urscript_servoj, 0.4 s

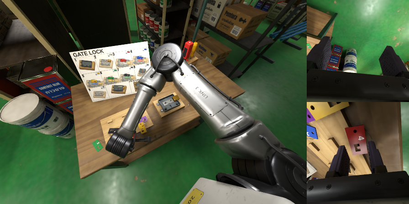R joints 99 11 -118 122 -111 79 -129, 390 -21 36, 31 -15 -94, -85 41 -35, 37. L joints 137 5 51 117 35 91 41, 46 519 444, 0 0 -100, 0 100 0, 94. Torso joints 306. Base. Head -39 58. Camera 213 -44 581, 41 -34 -85, -64 -77 0
servoj([1.7286, 0.1863, -2.0560, 2.1349, -1.9326, 1.3714, -2.2448]) # right
rq_move(153) # right
servoj([2.3848, 0.0918, 0.8941, 2.0349, 0.6155, 1.5844, 0.7117]) # left
rq_move(0) # left
set_torso([0.306])
set_base([0.000, 0.000, 0.0000])
set_head([-0.6893, 1.0136])

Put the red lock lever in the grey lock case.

servoj([1.7092, 0.1950, -2.0721, 2.1299, -1.9668, 1.3515, -2.2493]) # right
set_base([0.000, 0.000, 0.0002])
